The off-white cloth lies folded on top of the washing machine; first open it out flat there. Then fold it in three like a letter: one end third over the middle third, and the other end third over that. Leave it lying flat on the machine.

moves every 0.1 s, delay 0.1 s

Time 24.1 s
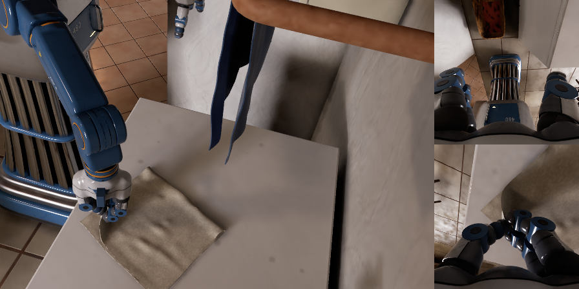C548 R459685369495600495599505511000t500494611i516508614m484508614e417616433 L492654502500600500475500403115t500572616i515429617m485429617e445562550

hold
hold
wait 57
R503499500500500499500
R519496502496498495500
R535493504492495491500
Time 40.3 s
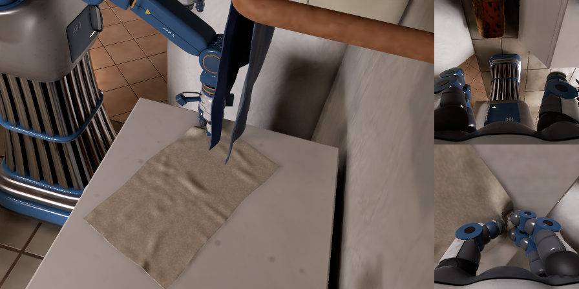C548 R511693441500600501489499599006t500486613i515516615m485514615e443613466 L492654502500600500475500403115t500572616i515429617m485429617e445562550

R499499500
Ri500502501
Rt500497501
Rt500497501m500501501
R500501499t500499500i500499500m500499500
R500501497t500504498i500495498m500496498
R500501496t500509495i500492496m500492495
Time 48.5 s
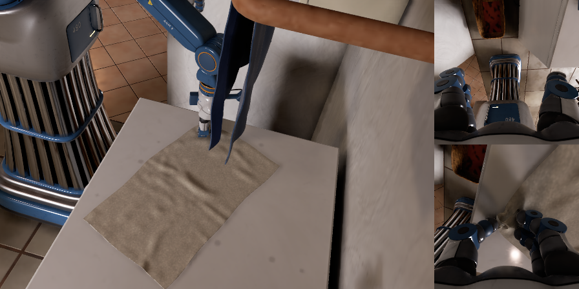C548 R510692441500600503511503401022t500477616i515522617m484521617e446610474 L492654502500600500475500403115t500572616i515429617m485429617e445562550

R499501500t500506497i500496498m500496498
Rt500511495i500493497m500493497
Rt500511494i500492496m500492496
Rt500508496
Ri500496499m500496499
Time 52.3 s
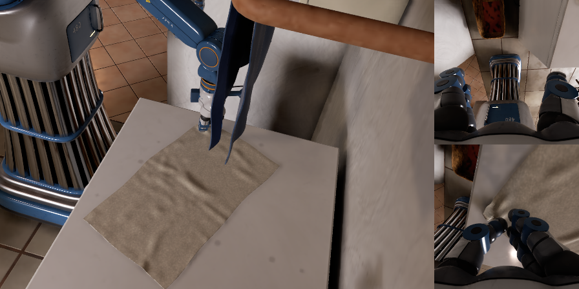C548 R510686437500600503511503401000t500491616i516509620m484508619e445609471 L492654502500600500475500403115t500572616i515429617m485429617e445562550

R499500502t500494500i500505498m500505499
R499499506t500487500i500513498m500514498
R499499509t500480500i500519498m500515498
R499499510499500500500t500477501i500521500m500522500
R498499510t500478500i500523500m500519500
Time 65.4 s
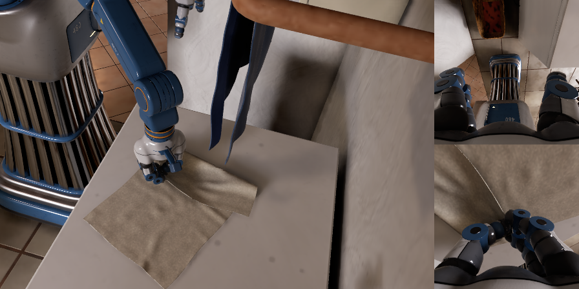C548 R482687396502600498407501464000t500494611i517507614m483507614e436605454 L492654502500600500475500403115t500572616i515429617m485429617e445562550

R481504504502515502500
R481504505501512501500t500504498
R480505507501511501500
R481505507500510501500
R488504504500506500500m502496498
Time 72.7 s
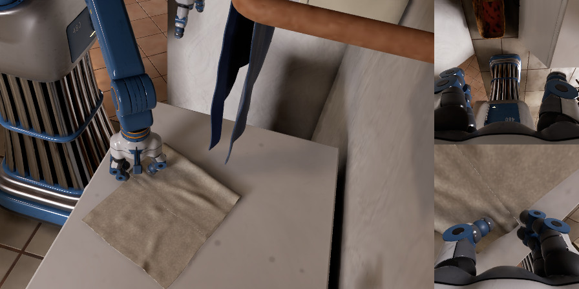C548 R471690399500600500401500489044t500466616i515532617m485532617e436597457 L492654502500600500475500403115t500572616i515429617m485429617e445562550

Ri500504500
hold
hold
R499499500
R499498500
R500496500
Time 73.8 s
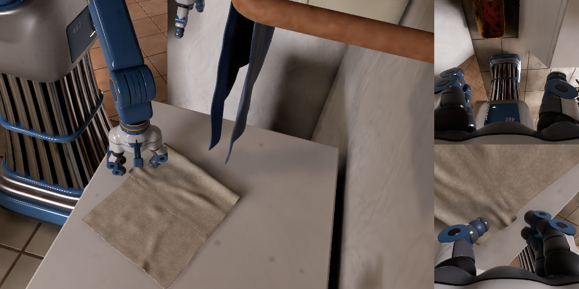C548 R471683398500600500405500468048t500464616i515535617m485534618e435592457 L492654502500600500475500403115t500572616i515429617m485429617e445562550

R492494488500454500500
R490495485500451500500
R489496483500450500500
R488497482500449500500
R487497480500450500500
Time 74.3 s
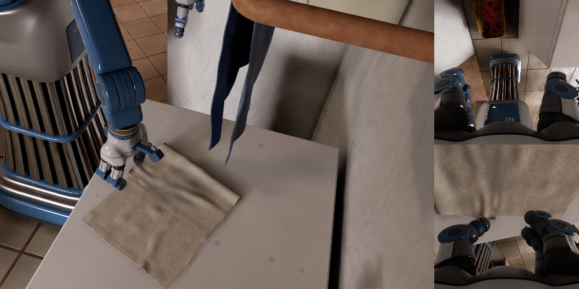C548 R465681389500600500471500404048t500464616i515535617m485534618e428591448 L492654502500600500475500403115t500572616i515429617m485429617e445562550

R486499479500450500500
R486500479500450500500e488508484
R486501479500450500500
R487502480500450500500
R487503480500450500500
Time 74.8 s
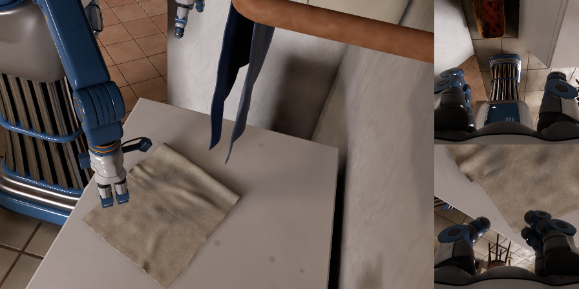C548 R457681378500600500562500421048t500464616i515535617m485534618e420595439 L492654502500600500475500403115t500572616i515429617m485429617e445562550

R488505481500450500500
R489506483500450500500
R490506486501450500500
R491505487500450500500
R494504492500463500500
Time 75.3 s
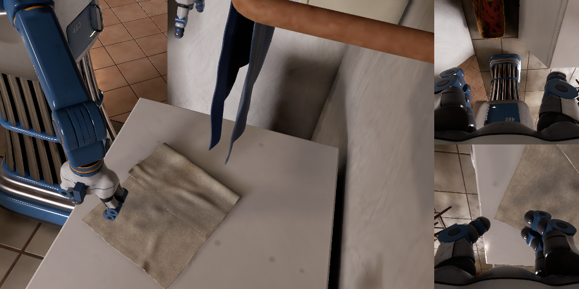C548 R452684370500600500600500496048t500464616i515535617m485534618e414604431 L492654502500600500475500403115t500572616i515429617m485429617e445562550

R498501497500484500500
hold
hold
R499501500500500499500
R498507501500499499500
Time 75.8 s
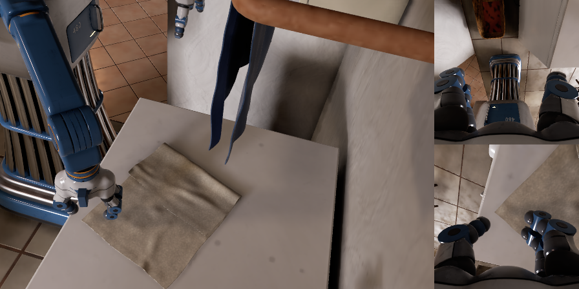C548 R451685369500600500599500511048t500464616i515535617m485534618e413605431 L492654502500600500475500403115t500572616i515429617m485429617e445562550

R498513502500498499500
R499513502
R499511501
R499509500
R500507500t500502500i500498500m500498500
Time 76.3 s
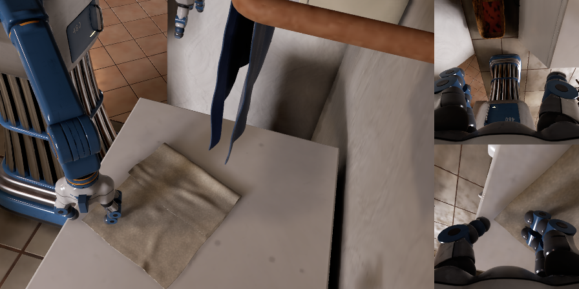C548 R451692369501600500599499513048t500464616i515535617m485534618e413608430 L492654502500600500475500403115t500572616i515429617m485429617e445562550

R501504500t500503499m500497499
R501502501t500502500m500497500
R502501501
R502501500t500505499i500496499m500496499
R503501500t500509498i500493498m500493498
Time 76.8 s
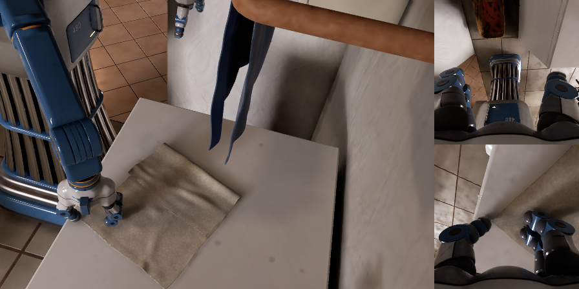C548 R452692369501600500599499513041t500467615i515531617m485531617e413610430 L492654502500600500475500403115t500572616i515429617m485429617e445562550

Rt500510497i500492498m500493498
R502501501t500509497i500492498m500492498
R502500501t500508497i500492498m500492498
R502500500t500507498i500493498m500493498
R502500500
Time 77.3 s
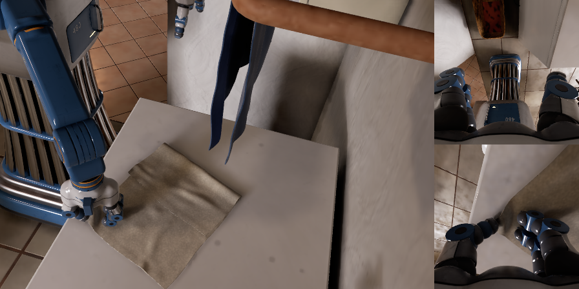C548 R453693370501600500599499513020t500479612i515522615m485521615e413611431 L492654502500600500475500403115t500572616i515429617m485429617e445562550

Rt500504499i500496499m500496499
Rt500494504i500504503m500504503
R500499500t500495504i500504503m500504503
Rt500500501i500500501m500500501
Rt500497502i500502501m500502501
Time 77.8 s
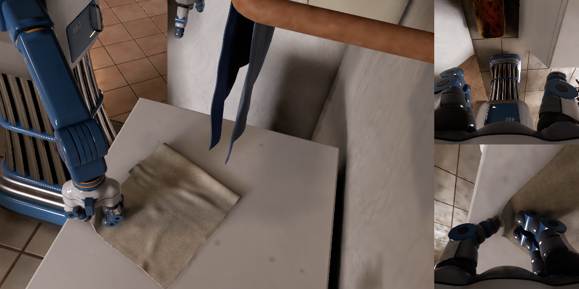C548 R454693370501600500599499512020t500478614i515522616m485521616e414612431 L492654502500600500475500403115t500572616i515429617m485429617e445562550

Rt500501500i500499500m500498500
Rt500502499i500498499m500497499
R500501500t500506498i500494498m500494498
R501501500t500508496i500493497m500493497
R502500501i500494498
R503500501t500505498i500495498m500495498
R503500500
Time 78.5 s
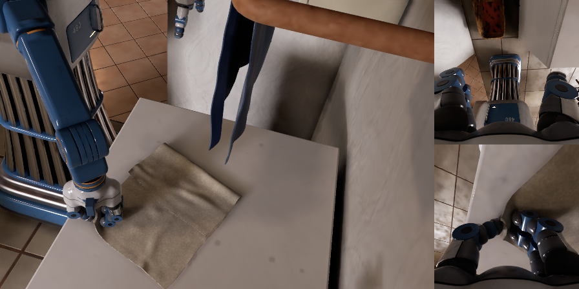C548 R455693370501600500599499512006t500486611i515515614m485514614e414613431 L492654502500600500475500403115t500572616i515429617m485429617e445562550

R502500500i500498500m500498500
R502500501t500494505i500504504m500504504
R502500501t500496505i500503504m500503504
Ri500501503m500502503
R500501500t500498501i500501501m500501501
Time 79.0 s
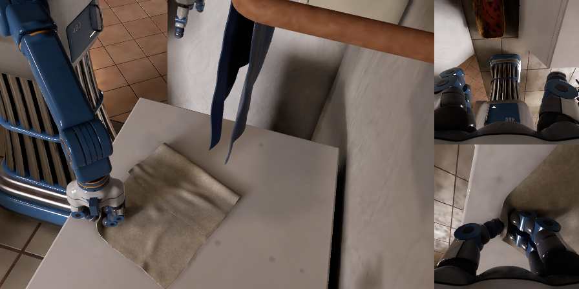C548 R456693370501600500599499513008t500484614i515516616m485515616e414615431 L492654502500600500475500403115t500572616i515429617m485429617e445562550

Rt500504498i500496498m500496498
Rt500508495i500493496m500492496
Rt500509495i500493496
R500500500t500506497
Ri500497499
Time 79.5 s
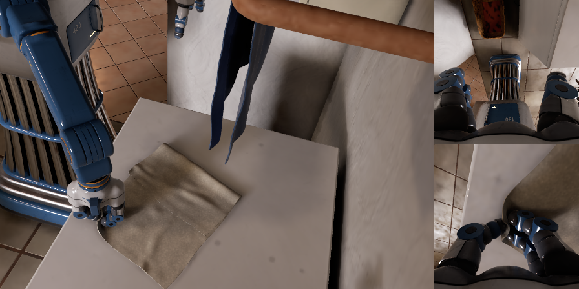C548 R456693370501600500599499513000t500491611i515510613m485509614e414615431 L492655502500600500475500403115t500572616i515429617m485429617e445562550

hold
Rm500497499
hold
Rt500502499i500498499
hold
Rt500503499
Ri500497499
hold
Rm501496498
Rt500503498
R500498500
R501496501i500497498
R502493501
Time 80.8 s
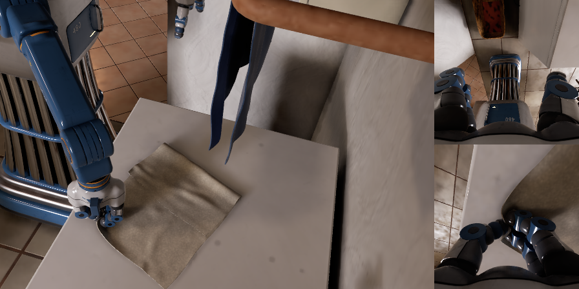C548 R456692370501600500599499512000t500492611i516509614m484508614e415615431 L492654502500600500475500403115t500572616i515429617m485429617e445562550

R502490500
R504487500
R505485501
R504489501
hold
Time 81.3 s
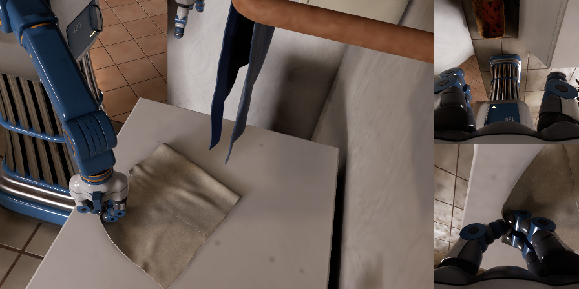C548 R458686370501600500599499512000t500492611i516508614m484508614e415612432 L492654502500600500475500403115t500572616i515429617m485429617e445562550

hold
hold
hold
R516493507498496498500
R532488514496491497500
R538486518494490497500
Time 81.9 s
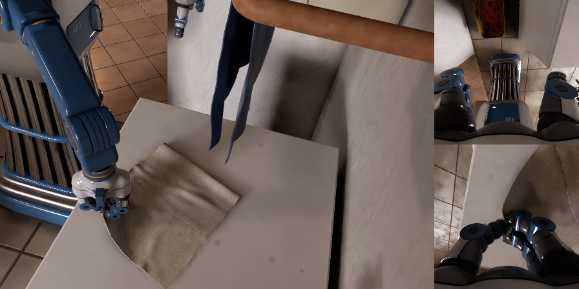C548 R463684372503600498599497517000t500492611i516508614m484508614e418609434 L492654502500600500475500403115t500572616i515429617m485429617e445562550

R536488518494490497500
R532492517496487497500
R528497517497485498500
R526502518497484499500
R524504520497483500500
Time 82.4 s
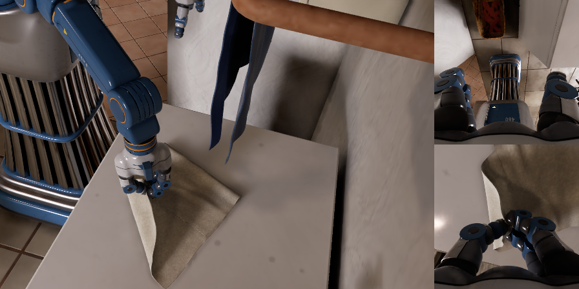C548 R483681383509599491590496544000t500492611i516508614m484508614e425606441 L492654502500600500475500403115t500572616i515429617m485429617e445562550

R519505521498483500500
R515504521499483500500
R510502519500483502500
R505502516501484504500
R503502516502484504500
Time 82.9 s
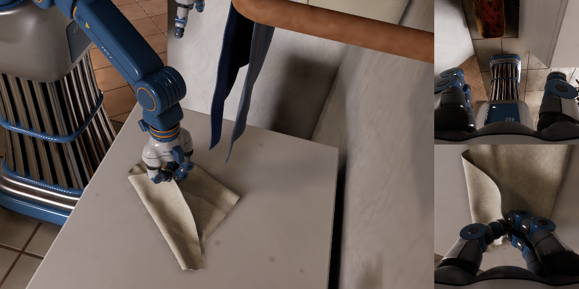C548 R490683393509599492573499568000t500492611i516508614m484508614e429605445 L492654502500600500475500403115t500572616i515429617m485429617e445562550

R501501517503483504500
R500500517503483504500
R499500517502484504500
R499501517502484504500
R498501516502484504500
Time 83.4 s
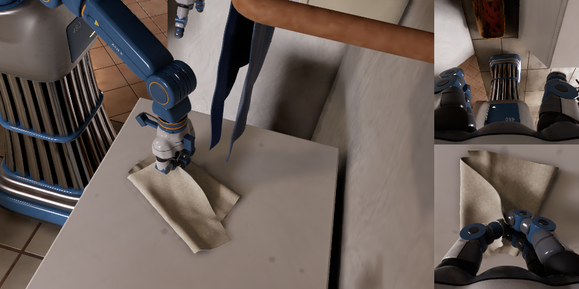C548 R491684402503600498548500588000t500492611i516508614m484508614e431604447 L492654502500600500475500403115t500572616i515429617m485429617e445562550

R496502517501483503500
R494501516500483501500e500479505
R492501516500483500500e499477505
R492502516500483500500
R492503515500483500500
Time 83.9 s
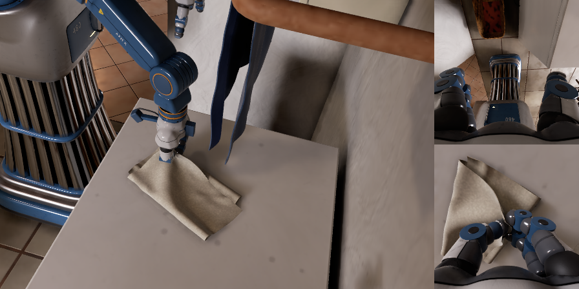C548 R488685412500600500514500599000t500492611i516508614m484508614e431594449 L492654502500600500475500403115t500572616i515429617m485429617e445562550

R492504515500483500500
R491506516500484500500
R491508516501486500500
R494505510501492500500
hold
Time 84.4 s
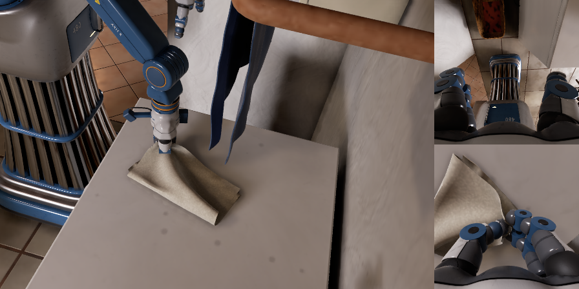C548 R484688420500600500487500599000t500492611i516508614m484508614e429589450 L492654502500600500475500403115t500572616i515429617m485429617e445562550

hold
hold
hold
hold
R502499496499503500500
R504499492499506500500
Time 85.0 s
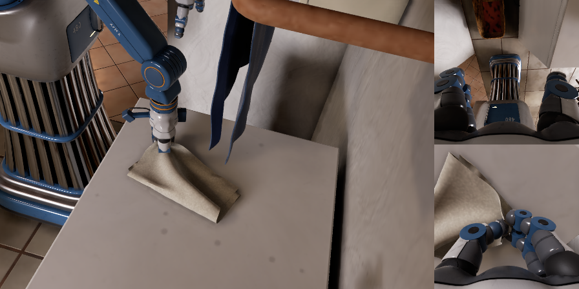C548 R485688418500600500491500600000t500492611i516508614m484508614e429589450 L492654502500600500475500403115t500572616i515429617m485429617e445562550

R505500491500506500500
R504501491500506500500
R503500494500504500500
hold
hold
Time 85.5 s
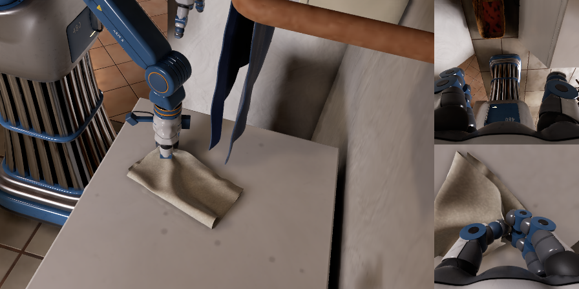C548 R486688415500600500498500600000t500492611i516508614m484508614e430593449 L492654502500600500475500403115t500572616i515429617m485429617e445562550

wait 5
Rt500502499i499498499m501497499
Rt500494502i499506502m501506501
Rt500481504i499518503m501518503
Rt500475504i499521503m501524503
Rt500479503i500520502m500521502
Rm500514501
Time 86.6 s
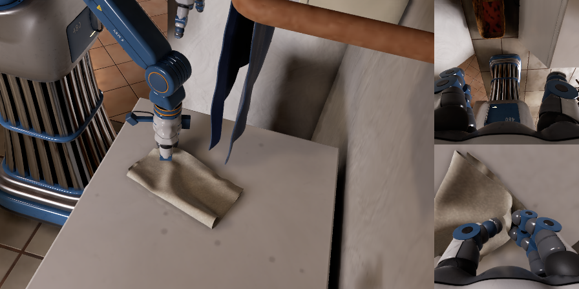C548 R486688415500600500498500600031t500472616i515525617m485526617e430593449 L492654502500600500475500403115t500572616i515429617m485429617e445562550

Ri500508501
hold
hold
R499498502
R499496503
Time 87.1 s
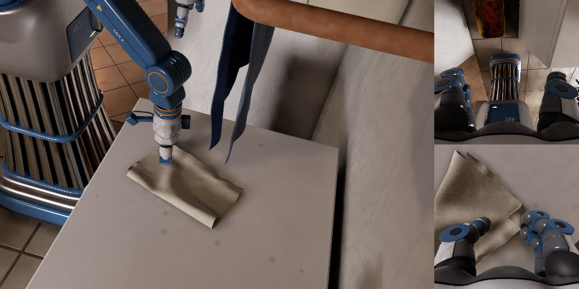C548 R486688416500600500498500600044t500466616i515533617m485533617e430592449 L492655502500600500475500403115t500572616i515429617m485429617e445562550

R499493503
R499488501500502500500
R499481499500508500500
R498476497500514500500
R496473493500516500500
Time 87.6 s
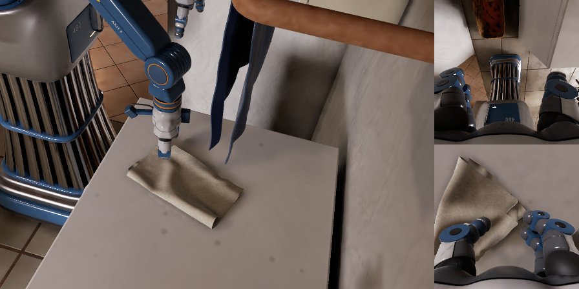C548 R486680416500600500509500600045t500466616i515533618m485533617e428586450 L492655502500600500475500403115t500572616i515429617m485429617e445562550

R495475491500514500500
R496486494
R499496498
R500499500500500500500
hold
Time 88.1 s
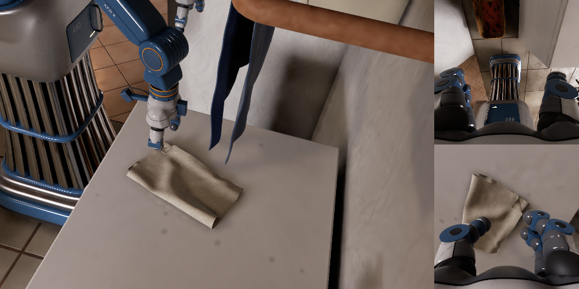C548 R484674413500600500522500598045t500466616i515533618m485533617e427583450 L492655502500600500475500403115t500572616i515429617m485429617e445562550

R500502502500498500500t500496500i500504500m500504500
R500509507500493500500t500492500i500508500m500507500
R499515511500488500500m500507500
R499517513500486500500
R499517513500485500500
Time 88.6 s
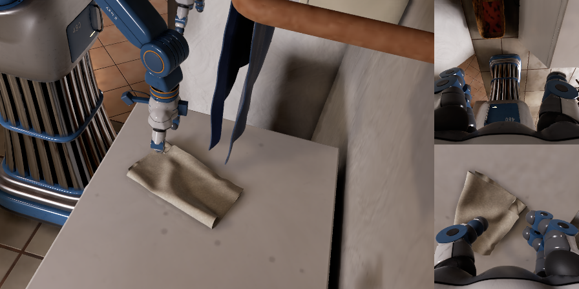C548 R484679417500600500506500600058t500459616i515539618m485539617e427584451 L492655502500600500475500403115t500572616i515429617m485429617e445562550

R499516513500486500500
R499515510500488500500
R500514506
R500513503500498500500
R500512501
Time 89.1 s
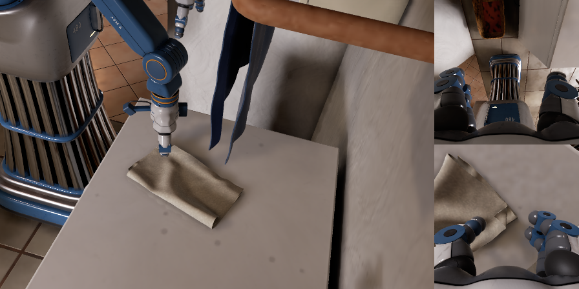C548 R484688422500600500489500599060t500458616i515541618m485540617e429587451 L492654502500600500475500403115t500572616i515429617m485429617e445562550

R499510502
R499505506
R498501510
R498500512
R499500513
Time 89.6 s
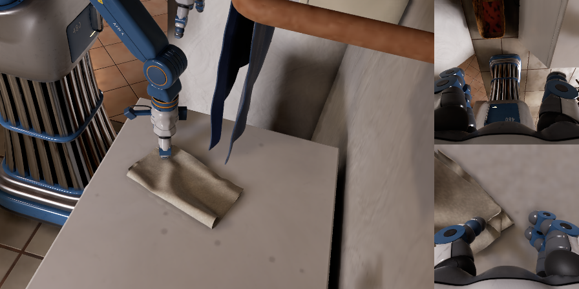C548 R484691425500600500489500599060t500458616i515541618m485540617e430587452 L492654502500600500475500403115t500572616i515429617m485429617e445562550

R498499512
R498499512
R498500512
R498500512
R498499512
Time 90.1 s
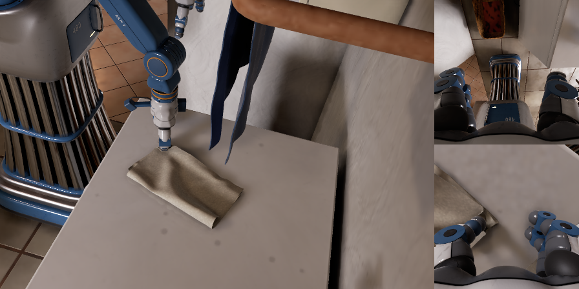C548 R483691432500600500489500599060t500458616i515541618m485540617e430584454 L492654502500600500475500403115t500572616i515429617m485429617e445562550

R499499512
R499500512
R498498511
R498491507
R500483503
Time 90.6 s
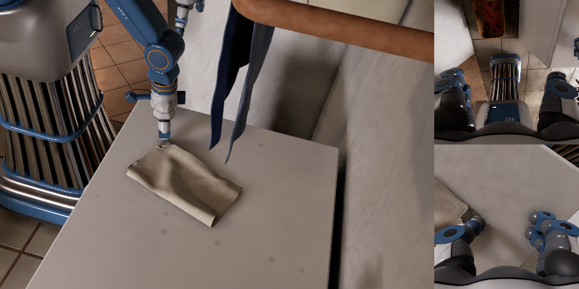C548 R482689438500600500489500599060t500458616i515541618m485540617e431580457 L492655502500600500475500403115t500572616i515429617m485429617e445562550

R500478501e495485505
R500479500e495486505
R500487499
hold
hold
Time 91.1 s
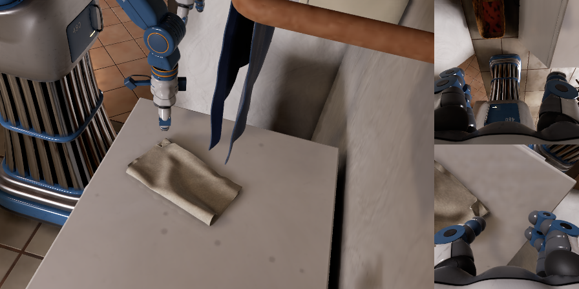C548 R482681438500600500489500599060t500458616i515541618m485540617e429575458 L492654502500600500475500403115t500572616i515429617m485429617e445562550

hold
hold
R499500493t500501500i500499500m500499500
R498501486501500501500t500507500i500493500m500493500
R498501483502500502500t500512500i500488500m500488500
